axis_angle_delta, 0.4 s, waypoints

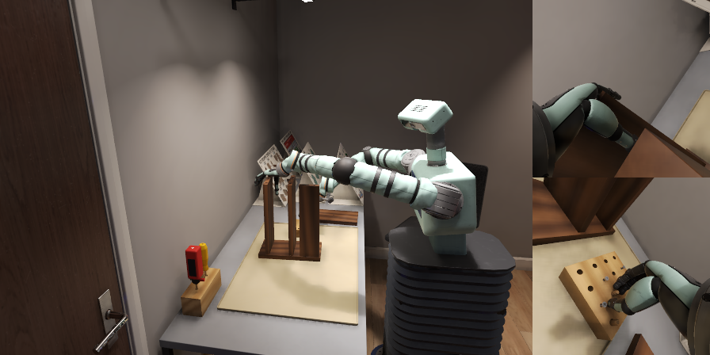R 537 -245 57, 0 0 -100, 97 25 0, 17, tips 13 24 105, 20 54 105, 5 54 105. L 693 -79 275, 29 -9 -95, -90 31 -30, 81, tips 13 10 103, 18 -89 104, 4 -90 105. Base. Camera 356 1437 821, 21 -93 -31, -98 -21 -4

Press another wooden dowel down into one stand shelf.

right position: 0.5 0.1 -0.1; rotation: -0.01 0.97 0.25 0.1; gripper: 1.7; thumb: 0.0 0.1 0.0; index: 0.0 0.0 0.0; middle: 0.0 0.0 0.0
left position: 0.4 -0.1 -1.9; rotation: -0.60 -0.78 0.15 0.7; gripper: 8.0; thumb: 0.0 -0.1 0.0; index: 0.0 0.0 0.1; middle: 0.0 0.0 0.0
base: 0.0 0.0 0.0
